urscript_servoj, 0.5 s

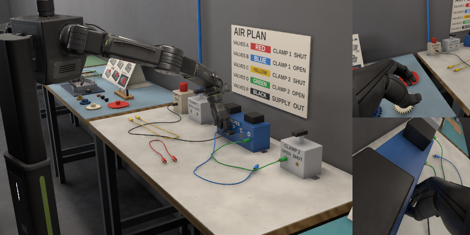R joints 70 48 -98 63 68 -75 136, 547 -431 51, 16 21 -96, -35 -90 -26, 8, tips 12 31 104, 21 51 106, 6 51 105, -8 36 47, -18 35 42. L joints 101 105 -135 107 154 -30 -56, 362 379 151, 4 -59 -81, -97 17 -17, 24, tips 13 -21 104, 20 -58 105, 6 -58 105, -8 -34 55, -18 -33 50. Torso joints 861. Base. Camera -744 -1594 688, 63 71 -32, 73 -68 -5
servoj([1.2184, 0.8397, -1.7149, 1.0934, 1.1853, -1.3097, 2.3813]) # right
rq_move(231) # right
set_thumb([0.012, 0.031, 0.104]) # right
set_index([0.021, 0.051, 0.106]) # right
set_middle([0.006, 0.051, 0.105]) # right
set_ring([-0.008, 0.036, 0.047]) # right
set_little([-0.018, 0.035, 0.042]) # right
servoj([1.7669, 1.8335, -2.3584, 1.8709, 2.6848, -0.5186, -0.9691]) # left
rq_move(178) # left
set_thumb([0.013, -0.021, 0.104]) # left
set_index([0.020, -0.058, 0.105]) # left
set_middle([0.006, -0.058, 0.105]) # left
set_ring([-0.008, -0.034, 0.055]) # left
set_little([-0.018, -0.033, 0.050]) # left
set_torso([0.861])
set_base([0.000, 0.000, 0.0000])

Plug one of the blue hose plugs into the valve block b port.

servoj([1.2177, 0.8400, -1.7156, 1.0949, 1.1845, -1.3095, 2.3817]) # right
rq_move(198) # right
set_thumb([0.012, 0.024, 0.105]) # right
set_index([0.021, 0.056, 0.106]) # right
set_middle([0.006, 0.055, 0.105]) # right
set_ring([-0.008, 0.035, 0.047]) # right
servoj([1.7661, 1.8339, -2.3576, 1.8714, 2.6840, -0.5184, -0.9685]) # left
set_little([-0.018, -0.033, 0.049]) # left
set_base([0.000, 0.000, 0.0001])
